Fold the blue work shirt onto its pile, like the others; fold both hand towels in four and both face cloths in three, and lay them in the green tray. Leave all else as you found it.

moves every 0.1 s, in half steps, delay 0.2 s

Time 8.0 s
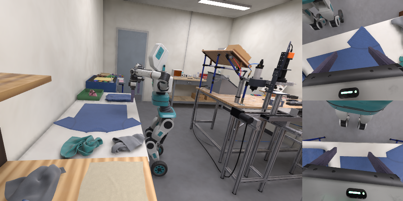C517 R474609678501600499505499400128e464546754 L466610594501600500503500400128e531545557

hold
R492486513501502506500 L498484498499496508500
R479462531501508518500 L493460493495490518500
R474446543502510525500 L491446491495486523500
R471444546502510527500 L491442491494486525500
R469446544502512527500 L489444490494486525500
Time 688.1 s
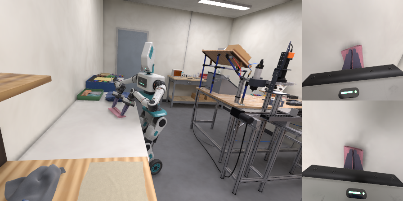C517 R407657655468591473579541546005e401605742 L440656604461591483422458453006e513607557

hold
hold
hold
hold
hold
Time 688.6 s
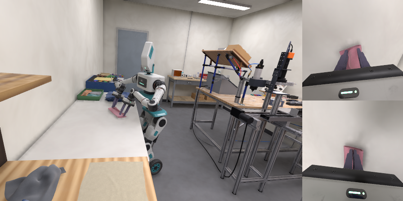C517 R407657655468591473579541546005e401605742 L440656604461591483422458453036e513607557

hold
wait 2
R502498502 L502498502
R511490510503500494500 L513490506505502497500
R517478519504500488500 L527480510509502491500
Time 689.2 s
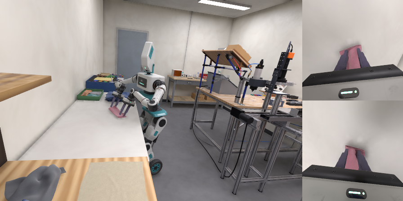C517 R407657655468591473579541546036e401604742 L440656604461591483422458453036e513607557

R517460523504498484500 L530464502512502488500
R511450524507498483500 L529452494512502486500
R506456517510490489500 L526450486512500486500
R501468508512480498500 L523454481510498487500
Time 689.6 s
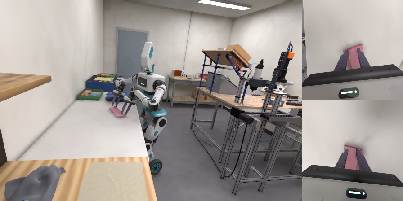C517 R410650659477594476582533548037e400600744 L445650605467594490419467452036e515603555

R496476501512474502500 L521458479509498491500
R494480501512472504500 L520462475507498491500
R492484501511472506500 L516466472507498491500
R488488500511472508500 L515468470507498491500
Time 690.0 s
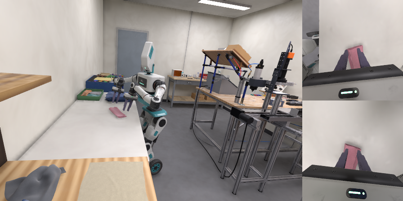C517 R410643661482596481574526563037e398596742 L451640601475597498417477449036e520597552

R488490500513472508500 L515468470507498491500
R490492501511472506500 L515468470507498493500
R490494501509470505500 L516466472505498493500
R490496503509470505500 L516464474505496493500e520466491
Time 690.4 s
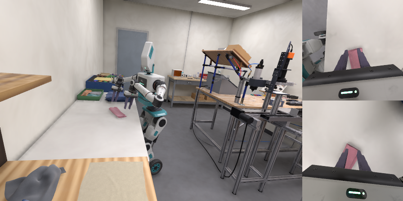C517 R408640661481597486556523579037e397593739 L454633594482598503417486447036e524593551

R490498501509470505500 L514464474503496494500e520456491
R492498497508470503500 L512462473503496496500e519462493
R492500497508470503500 L512462475503498496500e515464496
R491500495508470503500 L512462475503498494500e515462496
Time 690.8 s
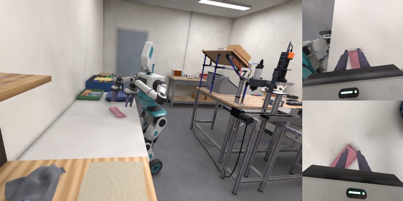C517 R405639661480597488536519592037e397591739 L458625589486599506417491444036e528585549

R493500495508470503500 L514462476503496494500e517462496
R493500495508470503500e498498498 L512462475503496496500e514466498
R493498493508468503500e497488495 L510462475503496496500e512468498
R493498493508470503500 L509464477503496496500e508472501
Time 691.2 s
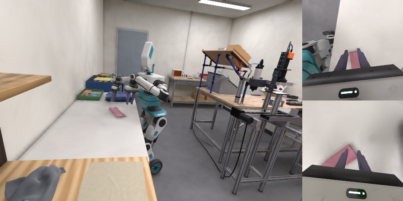C517 R403639660481598489513513598037e396590738 L461616583489599508419496442036e532577548

R495500495506478501500 L509470481503498496500e508476501
R494500497504484501500 L506480489e506484501
L503490494e500488502
Le500498500
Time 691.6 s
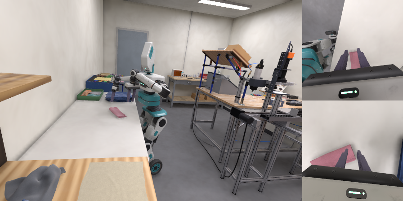C517 R402639659481598490493508599037e396588736 L463609579491599510420499441036e534572548

hold
hold
R500502500
hold
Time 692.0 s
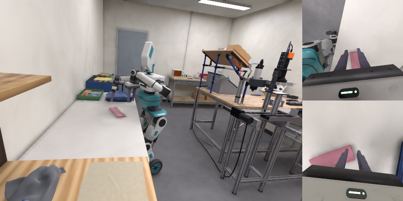C517 R401639659481598490491508599037e396588736 L463608578491599510420499441036e534572548

L498498500
hold
hold
hold
R507504495500492502518
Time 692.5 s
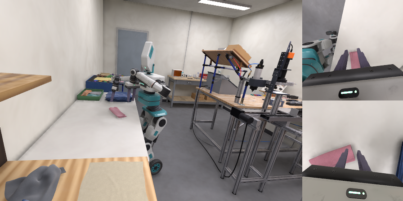C517 R401639659481598490491508599037e396588736 L463608578491599510420499440036e533572548

R514512490500482502500
R516522486500476502500
R516528484498472502500
R516532484498470502500
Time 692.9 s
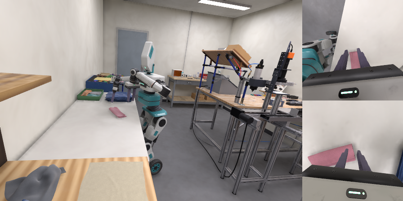C517 R404642657481598488479508598037e396589736 L463608578491599510420499440036e533572549

R516538488500470502500
R512544490499470504500
R509548491501474504500
R507540495502480502500
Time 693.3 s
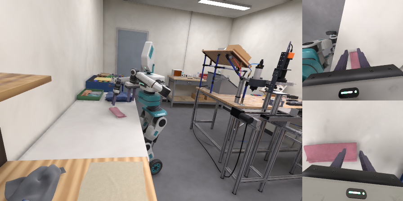C517 R407650654483597483457508590055e397593736 L463608578491599510420499441036e533572549

R505528497502488500500
R502512498
R502504500500498500500
hold
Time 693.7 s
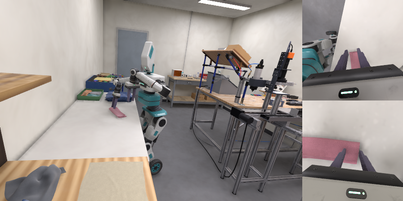C517 R407657653483597483448506585055e397596736 L462608578491599510420499441036e533572549

R500500500
R500500500
R500508502
R497514504500502500500
R497512504
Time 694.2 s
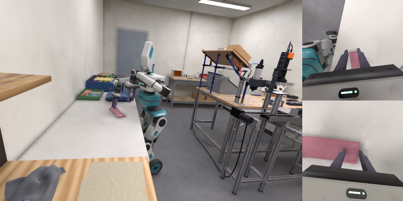C517 R408657653483597483448506585055e397596736 L463608578491599510420499441036e533572549

hold
R500500502500500502497
R500500502500500502509
hold
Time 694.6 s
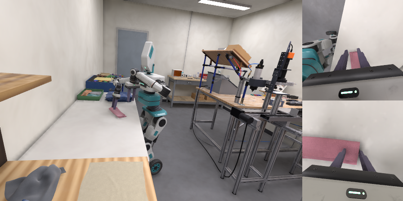C517 R407659653483597483448506585055e398597737 L463608578491599510420499441036e533572548

hold
hold
hold
hold
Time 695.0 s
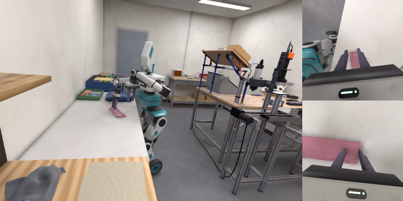C517 R407659654483597483448506585054e398597737 L463608578491599510420499441036e533572549

hold
R498502500
R498504498
hold
R500504500
R500506500
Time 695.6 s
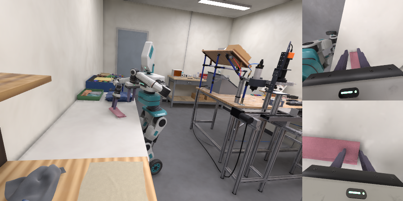C517 R407659653483597483448506585054e398597737 L463608578491599510420499441036e533572549

hold
hold
R500506500
hold
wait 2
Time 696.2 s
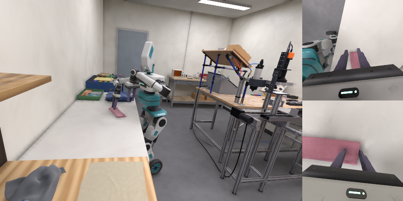C517 R407659653483597482448506585054e398597737 L463608578491599510420499441036e533572549

R498506500
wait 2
R500506500502500500490
R500506500502500500490
R500506500500500500490
R500506500500500500490
R498508502502500500490
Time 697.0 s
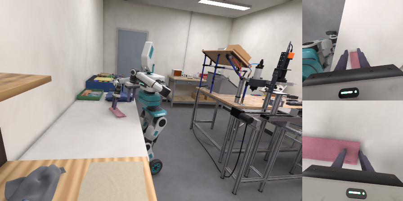C517 R407659653483597482448507585044e398597737 L463608578491599510420499440036e533572548

R498508502502500500490
R500506502502500500490
R500508502502500500490
R500508502502500500490
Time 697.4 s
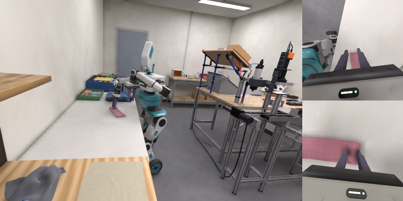C517 R407659653483597482448507585034e398597737 L463608578491599510420499440036e533572548

R499508504502500500490
R497508504502500500490
R497510504502500500490
R499508504504502501491
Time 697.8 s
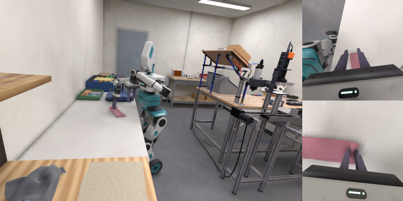C517 R407659653483597482448507585019e398597737 L463608578491599510420499441036e533572548

R499508504504502501493
R500510502502500500493
R499508504502500500493
R499508504502500500500
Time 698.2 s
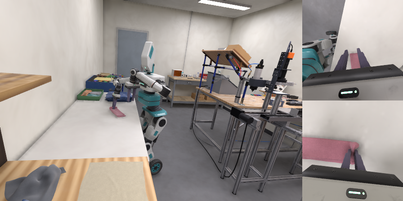C517 R407659653483597482449507585014e398597737 L463608578491599510420499441036e533572548

hold
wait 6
R499496506504500503500
R496482512505498505500
R490468515505498505500
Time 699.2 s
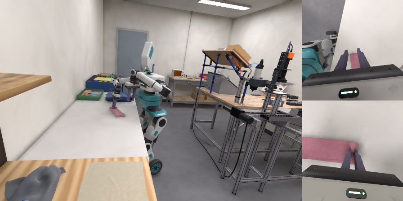C517 R407658653482597483448506585013e398597737 L463608578491599510420499441036e533572549

R484456516505498507500
R480454515507494507500
R475458517507492507500
R467462515505490505500
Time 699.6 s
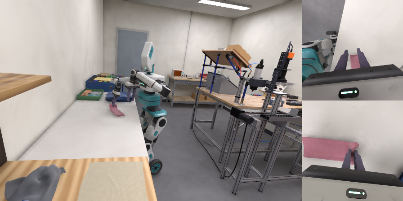C517 R404650657478597486446500584012e397592737 L463608578491599510420499441036e533572549

R461466515505490505500
R460470514505490505500
R458474514505490505500
R464484511505492505500
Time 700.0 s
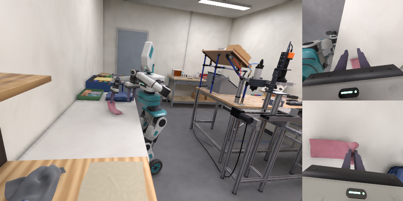C517 R396642660475596488440494580012e396587740 L462608578491599510420499441036e533572549

R475492506
R488496502502498502500
hold
R500500500
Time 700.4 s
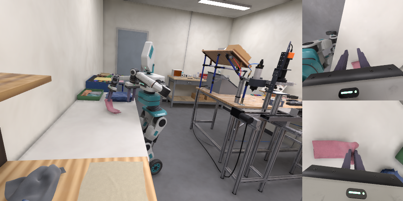C517 R390639662474596490437491577012e396585742 L462608578491599510420499441036e533572549

hold
R498500500500498500500
R484498500500494500500
R466496499500490500500
R450496499500484500500
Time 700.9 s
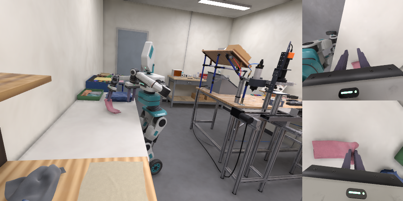C517 R388639662474596489436491576012e396585742 L463608578491599510420499441036e533572549

R437496499500480502500
R435494501499480504500
R435494501499480504500
R433494502500478502500
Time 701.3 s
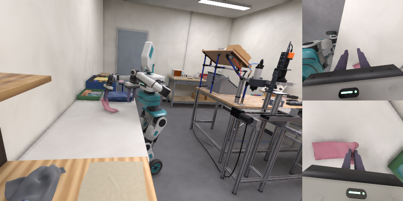C517 R376638661475596486426490567012e397584745 L462608578491599510420499441036e533572549

R433496504500480502500
R433496504497484504500
R435496505499486506500
R434494509499488506500
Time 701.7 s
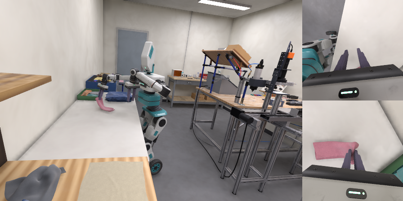C517 R361637662476595482418490556012e397584745 L462608578491599510420499441036e533572548

R434494509499490506500
R435496513499492506500
R435496517499492506500
R436494523
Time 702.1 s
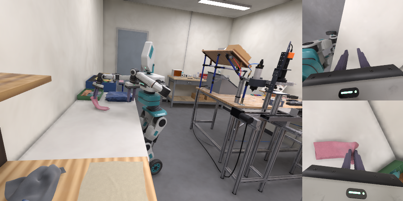C517 R346636664474594479414487549012e396583744 L462608578491599510420499440036e533572548

R440494526497500504500
R444494534495508503500
R449496545497514504500
R454494550497514504500
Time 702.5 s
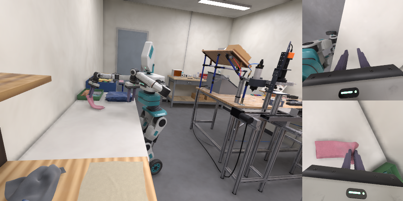C517 R332635670472593478414486550012e396583744 L462608578491599510420499440036e533572548

R462492553496516501500
R473492561496518501500
R483494564498520502500
R486494567498524500500
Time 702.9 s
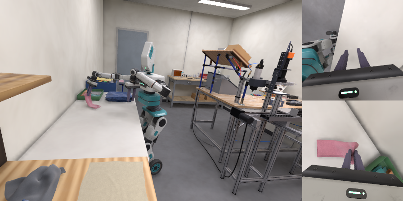C517 R324634682468592479421487560012e398582749 L462608578491599510420499441036e533572548

R490494567498526498500
R494492566498524498500
R496492568500524500500
R496492568500524500500
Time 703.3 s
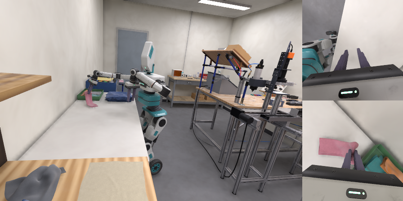C517 R322632697465592483433488573012e400582757 L462608578491599510420499441036e533572548

R494492566498522500500
R496492552498516498500
R499496536500510498500
R497498518500506500500
